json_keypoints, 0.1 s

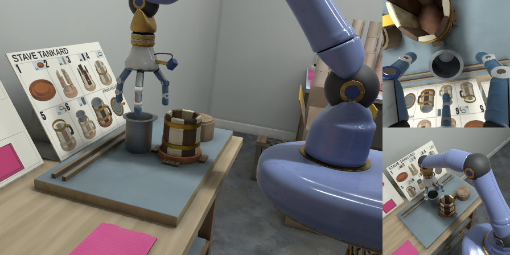R 559 20 963, -1 0 -100, 65 76 -1, 127, tips 0 -72 147, 62 36 147, -62 36 147. Base. Camera 179 833 1220, 26 -91 -33, -95 -31 9
{"arm": {"points": [560.9, 20.2, 1082.9, 511.8, -35.7, 963.5, 606.9, 76.1, 962.3], "thumb": [0.0, -71.5, 146.9], "index": [61.8, 35.6, 146.8], "middle": [-61.7, 35.8, 146.7]}, "base": [0.0, 0.0, 0.000]}

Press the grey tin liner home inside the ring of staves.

{"arm": {"points": [561.9, 20.1, 1067.6, 514.5, -36.2, 947.6, 609.2, 76.6, 947.7], "index": [62.2, 35.2, 146.6], "middle": [-61.9, 36.0, 146.6]}}
